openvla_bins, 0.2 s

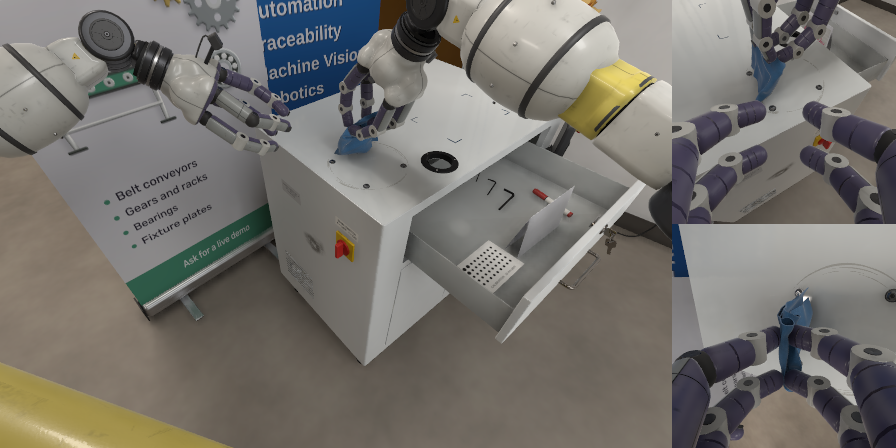R 63 -254 864, -31 33 89, 54 83 -11, 0, tips 28 -12 235, 29 14 235, -29 11 235, -29 -13 234. L -142 -223 809, 81 32 50, 15 70 -69, 40, tips 29 33 235, 29 -33 234, -29 -33 234, -29 33 235. Camera 1400, 0 -70 -71

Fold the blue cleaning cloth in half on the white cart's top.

139 148 128 116 134 122 0 128 128 128 128 128 128 128 128 128 128 128 128 128 128 128 128 128 128 51 128 128 128 128 128 128 128 128 128 128 128 128
